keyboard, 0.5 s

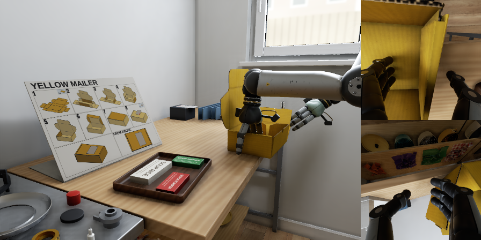R 501 247 1112, -76 64 13, -34 -22 -92, 40, tips 0 -30 145, 23 28 146, 0 28 147, -23 28 147. L 231 272 859, -9 99 -5, -58 -9 -81, 106, tips 0 63 145, 23 -62 146, 0 -61 147, -23 -61 147. Base. Camera 1138, 0 20 98, 100 1 0

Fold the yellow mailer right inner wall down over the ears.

R> a42 r48 s40 k14 q2 l21 L> x1 index 0 1 0
